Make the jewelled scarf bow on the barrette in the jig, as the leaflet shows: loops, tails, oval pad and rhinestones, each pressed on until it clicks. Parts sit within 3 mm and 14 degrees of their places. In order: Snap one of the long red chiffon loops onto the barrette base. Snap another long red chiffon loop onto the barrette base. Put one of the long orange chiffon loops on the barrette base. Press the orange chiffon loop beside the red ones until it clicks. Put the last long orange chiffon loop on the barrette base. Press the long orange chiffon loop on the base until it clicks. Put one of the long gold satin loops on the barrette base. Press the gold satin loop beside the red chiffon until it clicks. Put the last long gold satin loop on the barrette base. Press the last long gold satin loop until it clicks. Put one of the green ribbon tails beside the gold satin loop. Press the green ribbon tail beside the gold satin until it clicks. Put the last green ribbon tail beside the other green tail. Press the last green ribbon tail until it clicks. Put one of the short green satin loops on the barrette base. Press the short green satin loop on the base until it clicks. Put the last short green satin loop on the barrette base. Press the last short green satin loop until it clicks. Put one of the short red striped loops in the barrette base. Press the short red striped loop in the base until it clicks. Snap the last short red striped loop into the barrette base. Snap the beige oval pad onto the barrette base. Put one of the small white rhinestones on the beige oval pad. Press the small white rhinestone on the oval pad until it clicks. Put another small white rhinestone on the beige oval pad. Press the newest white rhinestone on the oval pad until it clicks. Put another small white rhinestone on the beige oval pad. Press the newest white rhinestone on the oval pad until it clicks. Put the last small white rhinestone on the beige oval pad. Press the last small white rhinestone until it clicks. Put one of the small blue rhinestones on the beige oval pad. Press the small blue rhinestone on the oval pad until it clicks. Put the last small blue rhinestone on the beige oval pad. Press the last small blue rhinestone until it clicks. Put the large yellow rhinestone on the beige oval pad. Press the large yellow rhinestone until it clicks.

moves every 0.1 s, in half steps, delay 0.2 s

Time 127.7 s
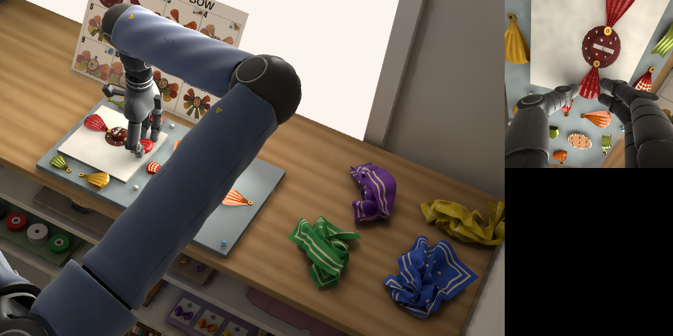C547 R471838590504600501527498596033t500472676i515527678m485528678e529718506

R497500497500506500500
R497498497500506500500
hold
R497498497500504500500
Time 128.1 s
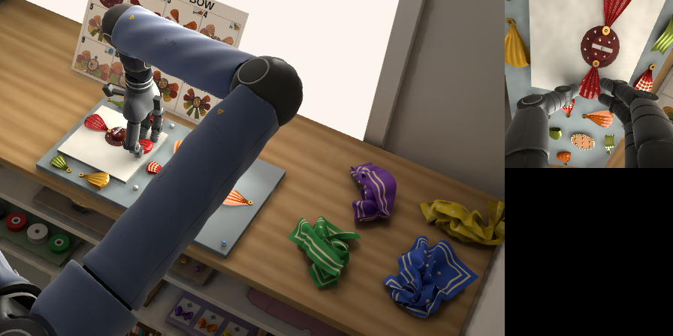C547 R470838590503600501531498595033t500472676i515527678m485528678e530719506

hold
hold
hold
R498498500t500504499i500497499m500496499
Rt500501500i500500501m500499500
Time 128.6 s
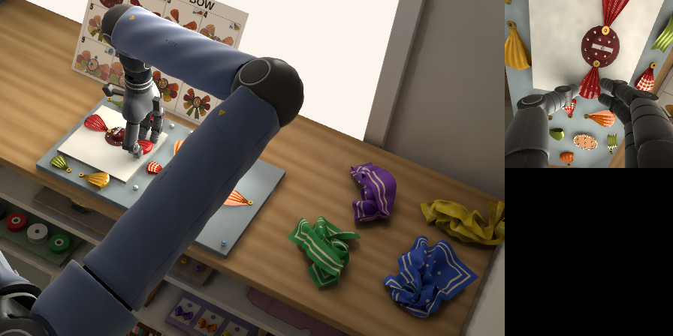C547 R470838590503600501533498594033t500472676i515527678m485528678e530719506

Rt500498500i500502500m500502500
Rt500497500i500503500m500503500
Rt500496500i500504500m500504500
Rt500494500i500507500m500506500
Rt500495500
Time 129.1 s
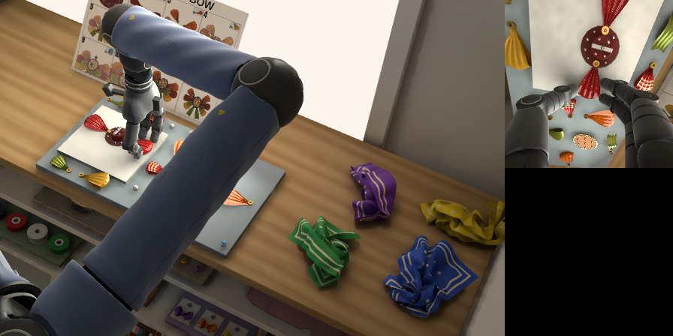C547 R470838590503600501533498594038t500469677i515529678m485530678e530719506

Rm500503500
Rt500498500
hold
hold
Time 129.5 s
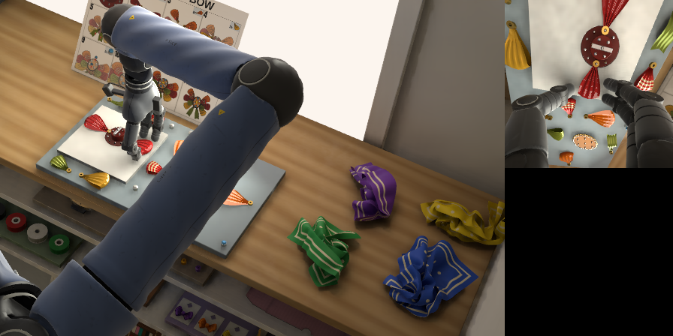C547 R470838590503600501533498594050t500463677i515536678m485535678e530719506

R498496498
R498490498e494492501
R498484500
R498478500
R498474498
R498476498
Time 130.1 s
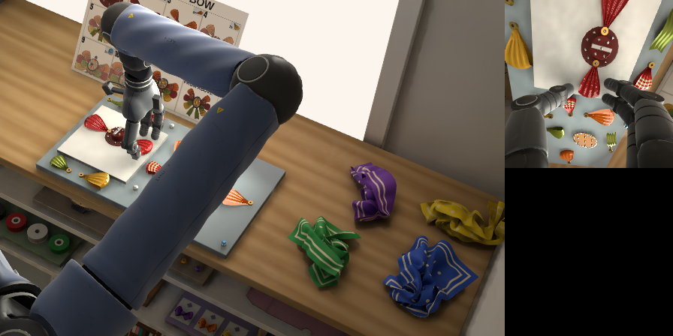C547 R470836590503600501533498594050t500463677i515536678m485535678e529717505

R498482500
R498488500
R498492500
hold
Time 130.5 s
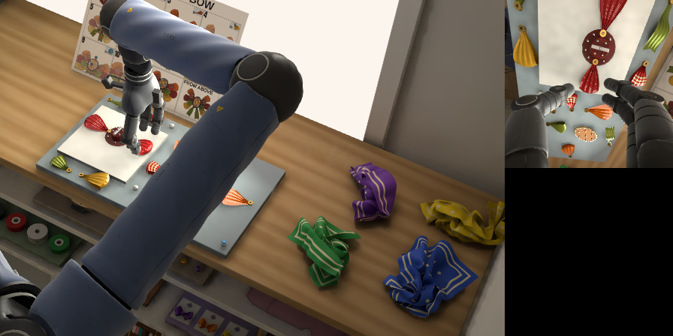C547 R470832590503600501533498594050t500463677i515536678m485536678e529715505

hold
hold
R498502498
R498508498
R498516498
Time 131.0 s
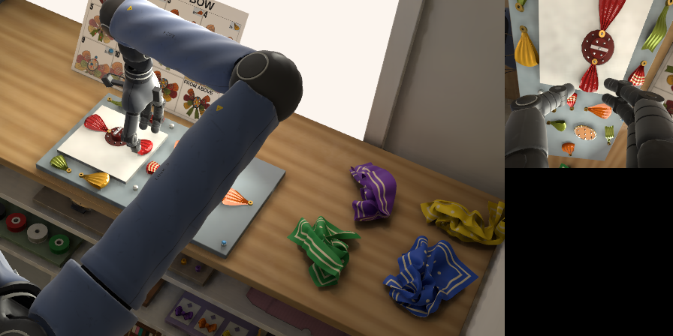C547 R470831590503600501533498594050t500463677i515536678m485536678e529715505

R498522498
R498520500
R498516500
R498510500
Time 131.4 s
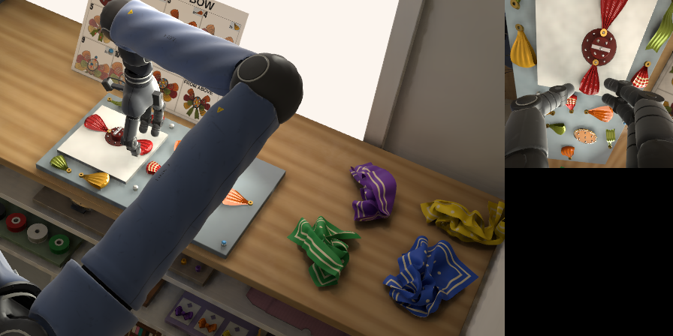C547 R470835590503600501533498594050t500463677i515536678m485536678e529718506

R498506498
hold
hold
hold
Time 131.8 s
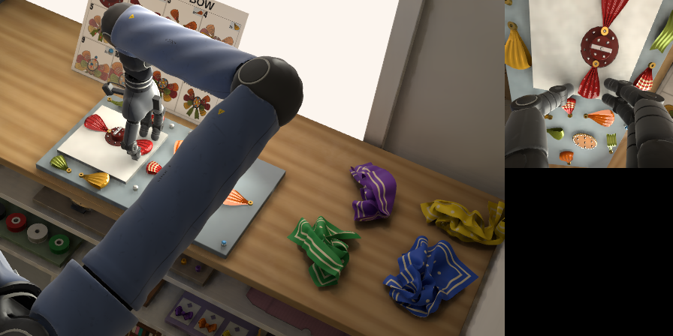C547 R470838590503600501533498594050t500463677i515536678m485536678e530719506

R498498500t500505500i500494500m500495500
hold
Rt500505500i500494500m500495500
Rt500505500i500494500m500495500
Rt500505500i500494500m500495500
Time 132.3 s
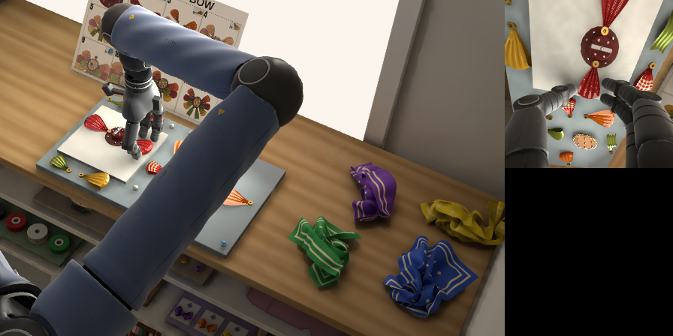C547 R470838590503600501533498594040t500468677i515530678m485531678e530719506

Rt500505500i500494500m500495500
Rt500501500i500499500m500499500
Rt500504499i500497499m500497499
Rt500508498i500494498m500494498
Rt500510496i500492497m500492497
Rt500510497
Rt500510497i500492498m500491498
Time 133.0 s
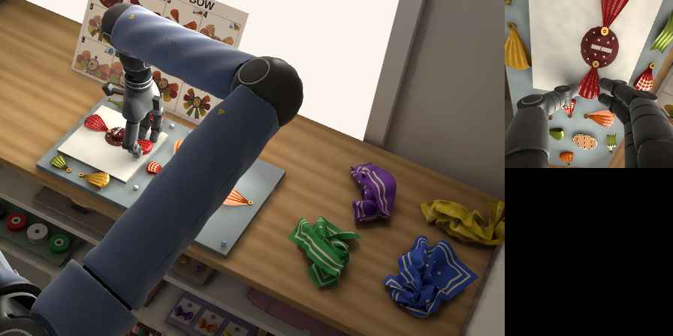C547 R470837590503600501533498594033t500472677i515526678m485528678e530719506

hold
hold
R500496498
R500494498
